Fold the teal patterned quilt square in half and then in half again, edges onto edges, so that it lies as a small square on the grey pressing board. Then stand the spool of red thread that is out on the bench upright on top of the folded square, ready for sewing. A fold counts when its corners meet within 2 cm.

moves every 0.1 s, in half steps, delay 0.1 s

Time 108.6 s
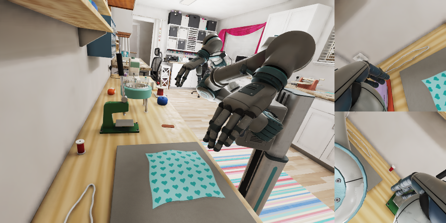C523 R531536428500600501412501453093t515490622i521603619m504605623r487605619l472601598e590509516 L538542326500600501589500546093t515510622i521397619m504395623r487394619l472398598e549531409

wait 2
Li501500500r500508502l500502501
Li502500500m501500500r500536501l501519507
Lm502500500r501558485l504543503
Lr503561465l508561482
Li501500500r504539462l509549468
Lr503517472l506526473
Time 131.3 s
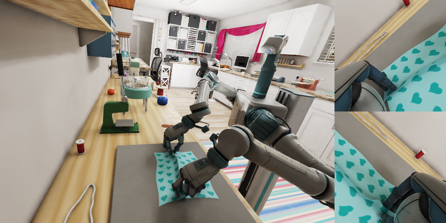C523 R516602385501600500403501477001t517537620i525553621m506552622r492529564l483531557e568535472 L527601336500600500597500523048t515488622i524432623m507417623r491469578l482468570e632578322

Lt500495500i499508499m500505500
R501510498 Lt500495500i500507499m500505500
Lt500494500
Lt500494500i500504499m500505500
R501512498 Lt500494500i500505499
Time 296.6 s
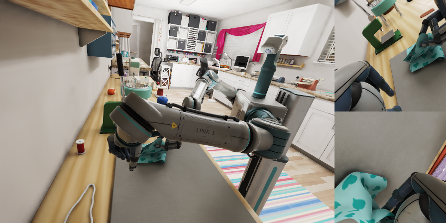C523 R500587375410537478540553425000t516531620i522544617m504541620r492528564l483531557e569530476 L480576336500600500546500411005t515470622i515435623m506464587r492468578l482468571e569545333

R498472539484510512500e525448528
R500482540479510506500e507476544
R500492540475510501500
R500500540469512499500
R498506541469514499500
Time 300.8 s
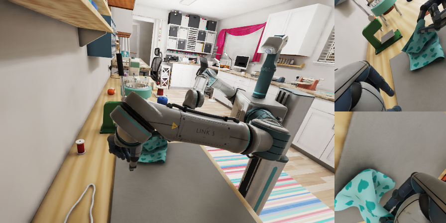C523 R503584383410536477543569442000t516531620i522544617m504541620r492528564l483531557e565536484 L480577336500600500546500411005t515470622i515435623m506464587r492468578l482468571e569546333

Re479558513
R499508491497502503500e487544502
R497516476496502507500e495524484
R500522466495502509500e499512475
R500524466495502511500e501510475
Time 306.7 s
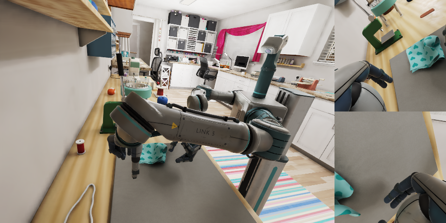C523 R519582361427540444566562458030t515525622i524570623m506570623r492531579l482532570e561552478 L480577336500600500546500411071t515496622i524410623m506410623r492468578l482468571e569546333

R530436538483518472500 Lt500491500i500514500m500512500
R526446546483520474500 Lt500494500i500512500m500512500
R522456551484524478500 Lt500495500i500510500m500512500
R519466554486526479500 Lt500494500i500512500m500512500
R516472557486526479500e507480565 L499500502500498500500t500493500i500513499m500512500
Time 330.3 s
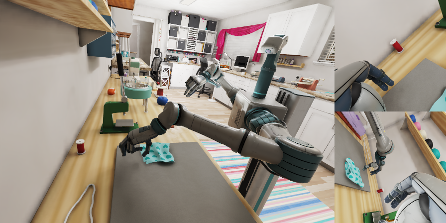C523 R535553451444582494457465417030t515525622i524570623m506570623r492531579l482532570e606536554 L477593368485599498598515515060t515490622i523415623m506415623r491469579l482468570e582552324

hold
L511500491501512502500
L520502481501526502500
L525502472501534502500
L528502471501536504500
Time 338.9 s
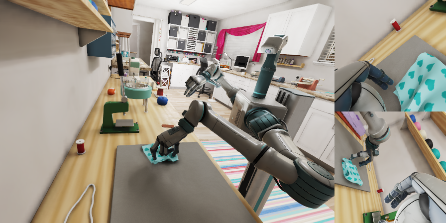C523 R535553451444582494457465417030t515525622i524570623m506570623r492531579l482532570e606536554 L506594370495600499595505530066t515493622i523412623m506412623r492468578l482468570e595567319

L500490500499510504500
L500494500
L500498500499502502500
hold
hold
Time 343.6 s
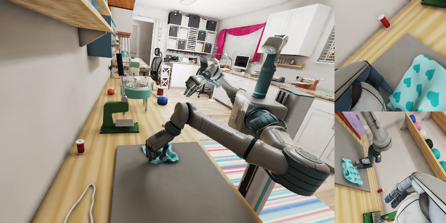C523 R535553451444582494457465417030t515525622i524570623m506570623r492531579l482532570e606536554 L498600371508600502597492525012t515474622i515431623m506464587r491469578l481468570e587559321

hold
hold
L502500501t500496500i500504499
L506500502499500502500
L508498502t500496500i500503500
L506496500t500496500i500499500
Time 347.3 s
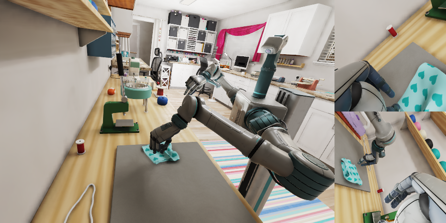C523 R535553451444582494457465417030t515525622i524570623m506570623r492531579l482532570e606536554 L499590371497600499597504525000t515466622i516438622m506464587r491469578l481468570e590561320

L472492487498500508500
L476496489498500506500
L481498492498500506500
L490498497
hold
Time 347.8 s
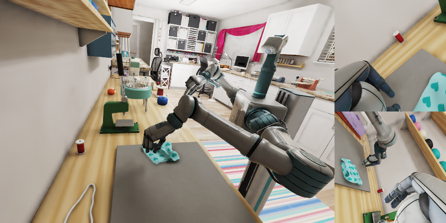C523 R535553451444582494457465417030t515525622i524570623m506570623r492531579l482532570e606536554 L493589368491600497597509525000t515466622i516438622m506464587r491469578l481468570e589560321

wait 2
Lt500501501i500498501m500500501
Lt500510502i501487501m499494511
Lt500525503i502473500m498478527
Lt500537500i506465497m499448534
Lt500534498i506472496m501440524
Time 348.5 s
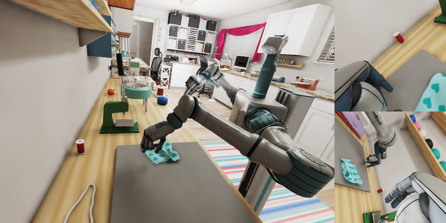C523 R535553451444582494457465417030t515525622i524570623m506570623r492531579l482532570e606536554 L493589368491600497596509525046t515488625i518413623m504442613r491469578l481468570e589560321

Li506483496m502459510
Lm502476500
hold
hold
L480496504501500504500t500489500i500511503m500512500
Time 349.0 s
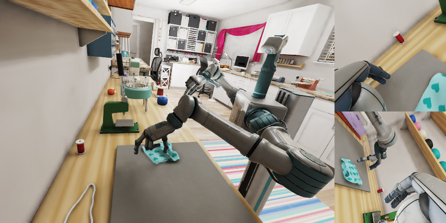C523 R535553451444582494457465417030t515525622i524570623m506570623r492531579l482532570e606536554 L493589368491600497596509525093t515510622i524396619m507395623r491469578l481468570e589560321

L455490511500502506500t500488500m500512500
L435484516498504508500t500489500m500512500
L419482519497504510500t500489500i500509502m500511500
L409480523498504512500t500489500i500512501m500511500
L405478523498504512500t500490500i500509501m500505500
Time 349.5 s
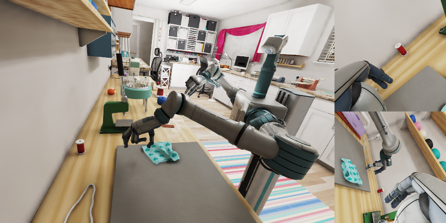C523 R535553451444582494457465417030t515525622i524570623m506570623r492531579l482532570e606536554 L475584373484599497596517522064t515492622i524413623m507414623r491469578l481468570e577549327

L405476523498506512500m500504500
L403476523498506514500t500502500i500502500e443474550
L403478523498506514500t500502500e444484552
L402486520498504514500t500499500e443488558
L401498510499502510500t500498500m500502500e443496562
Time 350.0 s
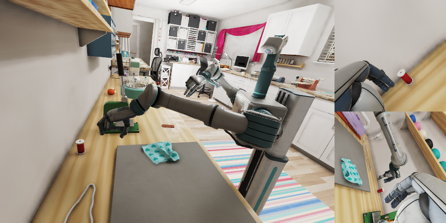C523 R535553451444582494457465417030t515525622i524570623m506570623r492531579l482532570e606536553 L449579379474596496595527516056t515489622i524419623m506418623r491469578l481468570e561541341

L401512501500502508500t501492499i500503500m500505499r501501497l501500498
L410522493t500497500i500499500m500502500r500500499l501500500
L422528489t500500499i500499500m500499500
L438524490499500502500t500503500r500500501
L456518493t500502500
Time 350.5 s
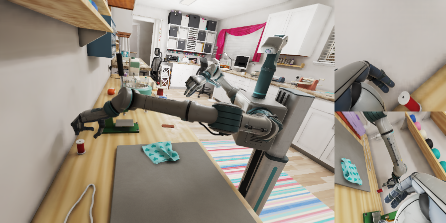C523 R535553451444582494457465417030t515525622i524570623m506570623r492531579l482532570e606536553 L426584378471596496594529515052t515485622i524418623m507419623r491469578l482468570e548545359

L476510495
hold
Ll500499501
hold
L498502499
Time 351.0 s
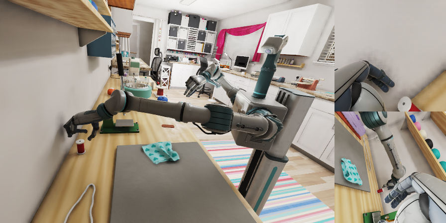C523 R535553451444582494457465417030t515525622i524570623m506570623r492531579l482532570e606536554 L423585377470595496594530515053t515486622i524418623m507419623r491469578l482468571e546547362

L496512501
L491524503
L489530503498500499500
L491530501
L496530501
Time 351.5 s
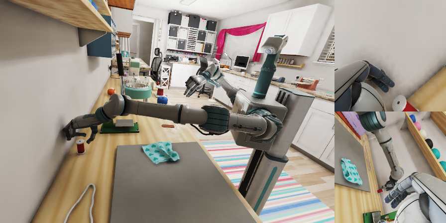C523 R535553451444582494457465417030t515525622i524570623m506570623r492531579l482532570e606536554 L421591378471595495594530515053t515486622i524418623m507419623r491469578l481468571e544550365

L498530499
L500530500
L500526500
L500516500
hold
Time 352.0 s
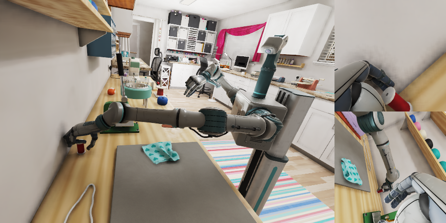C523 R535553451444582494457465417030t515525622i524570623m506570623r492531579l482532570e606536554 L421598378471595495594530515053t515486622i524418623m507419623r491469578l481468571e544552366

hold
hold
Lt500495500i500503500m500505500
hold
Li500503500m500505500
Li500503500m500505500
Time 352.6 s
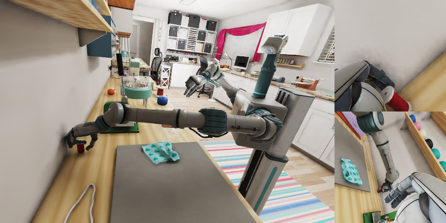C523 R535553451444582494457465417030t515525622i524570623m506570623r492531579l482532570e606536554 L421598378471595495594530515045t515482622i524421623m506423623r491469578l481468571e544552366

Li500504500m500505500
Lt500504500i500505500m500505500
Li500506500m500505500
Li500507500m500505500
Li500507500m500505500
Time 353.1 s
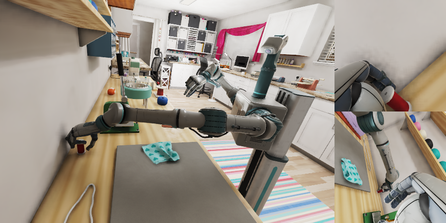C523 R535553451444582494457465417030t515525622i524570623m506570623r492531579l482532570e606536554 L421598378471595495594530515040t515485622i524429623m506431623r491469578l481468571e544552366

Li500507500m500505500
Li500507500m500505500
Li500507499m500505500
Li500506499m500505500
Li500505499m500505500
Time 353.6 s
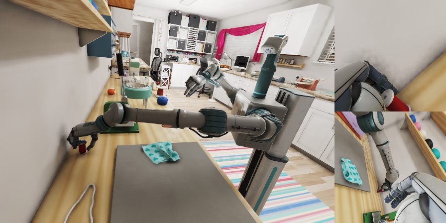C523 R535553451444582494457465417030t515525622i524570623m506570623r492531579l482532570e606536554 L421598378471595495594530515031t515485622i524439623m506439623r491469578l481468571e544552366

Li500502500m500505500
Li500504499m500505500
Lm500505500
Li500504499m500500499
Li500503499m500499499
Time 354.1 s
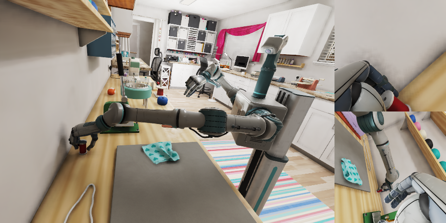C523 R535553451444582494457465417030t515525622i524570623m506570623r492531579l482532570e606536554 L421598378471595495594530515027t516486622i524444621m507444624r491469578l481468571e544552366

Lt500496500i500499500m500503499
Lt500490499i499501500m499507499r500500497l501500498
Lt500489498m499507498r500501496l502501496
Lt500489498i499504499m499507497r500501496
Lt500489498i499505499r500501496l502501496
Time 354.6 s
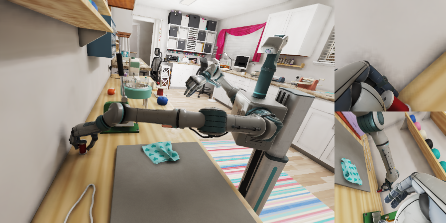C523 R535553451444582494457465417030t515525622i524570623m506570623r492531579l482532570e606536554 L421598378471595495594530515025t515484622i524443622m506445624r492470575l482468567e544552366

Lr500501496l502501496
Lm500507497r500501496
Lt500488498r500501496l501501496
L502488501r500501496l501501496
L508466500r500501496e507488485
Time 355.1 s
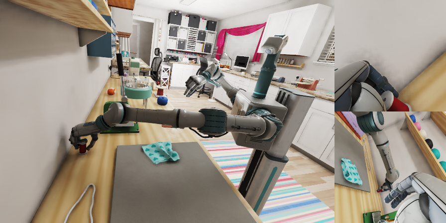C523 R535553451444582494457465417030t515525622i524570623m506570623r492531579l482532570e606536554 L421598378471595495594530515025t515484622i523445621m506445623r492471571l484470562e544552366

L520442502t501487497m499508496r500501496l500500498e515476471
L535426500r500501496
L559436499501500498500t501486497i499504499r500500496l500499499
L584460498500500494500t500484497i499505499m500509496l500499499
L599482497500500492500r500500497l500499499e561482418
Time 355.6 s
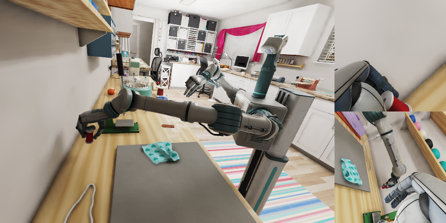C523 R535553451444582494457465417030t515525622i524570623m506570623r492531579l482532570e606536554 L434582378472596495595529515024t516484622i523445621m506445623r492472566l483470558e553542352

L606496497500500492500r500500497
L608500495500502492500
L608500495500502492500
L606500497500500492500
L606500497499500489500
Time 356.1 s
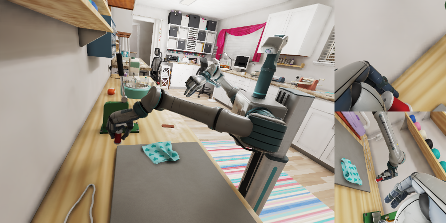C523 R535553451444582494457465417030t515525622i524570623m506570623r492531579l482532570e606536554 L463581377476597495596524515024t516484622i523445621m507445623r492472564l483469557e571544333

L606502497499500489500
L607504497499500491500
L599512497500500492500
L588528500
L565538501500500494500
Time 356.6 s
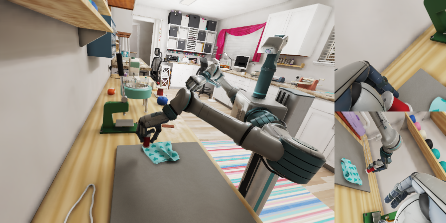C523 R535553451444582494457465417030t515525622i524570623m506570623r492531579l482532570e606536554 L490583376481598495597519515024t516484622i523445621m507445623r492472564l483469557e586556322

L541540502i499504499m498510495r500499498
L522532503
L510516503
hold
hold
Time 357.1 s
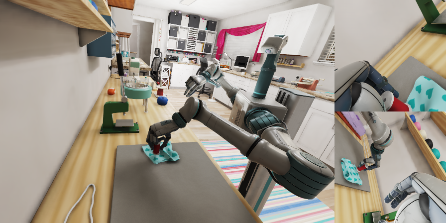C523 R535553451444582494457465417030t515525622i524570623m506570623r492531579l482532570e606536554 L496590377483598495597517515024t516484622i523445621m506446623r492471564l483469557e589561320

hold
L498502499
L500508500
L500512500
L500512500
L500510500
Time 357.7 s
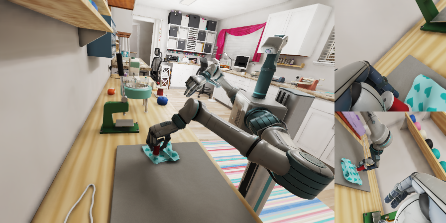C523 R535553451444582494457465417030t515525622i524570623m506570623r492531579l482532570e606536554 L496592377484599495597517515024t516484622i523445621m506446623r492471564l483469556e589561320

L500510500
L500510500
L500510500
L500508500
L500506500
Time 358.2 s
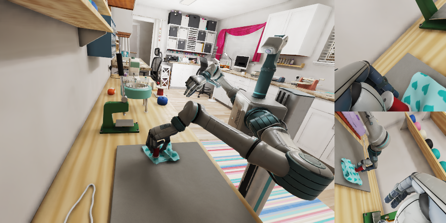C523 R535553451444582494457465417030t515525622i524570623m506570623r492531579l482532570e606536554 L496594377484599495597517515024t516484622i523445621m506446623r492471564l483469557e590562320

hold
hold
Lt499488497i499503499m500507496
Lt500496500i500501500m500502499r500500499
Lt500501500i500499500m500499500r500500501l500500501
Lt500503500i500497501m499497500r499500500l499500500
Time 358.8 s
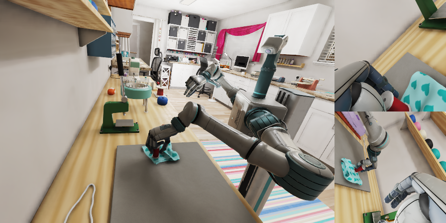C523 R535553451444582494457465417030t515525622i524570623m506570623r492531579l482532570e606536554 L496594377484599495597517515026t515485622i523444621m506445623r493471564l483469557e590562320

Lt500505499i500495501m500495500r500500499l500500499
Lt500514499i500479501m499475499r500499506l501501505
Lt500514500i500471501m500471500r500499506l501501507
Lt500506500i500477500m500477499l500500507
Lt500496500r499500506l500499505
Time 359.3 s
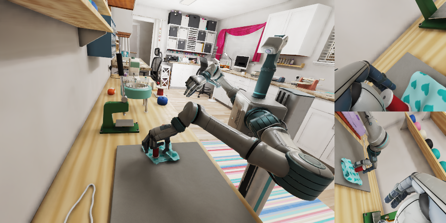C523 R535553451444582494457465417030t515525622i524570623m506570623r492531579l482532570e606536554 L496594377484599495597517515064t516499622i524420624m505419623r492471570l483470562e590562320

Lt499493500m501497500r499500505l500498508
Lr499500505
Lt500497500r500499503
Lr500499502
Lr500499501l500499502
hold
L502500501
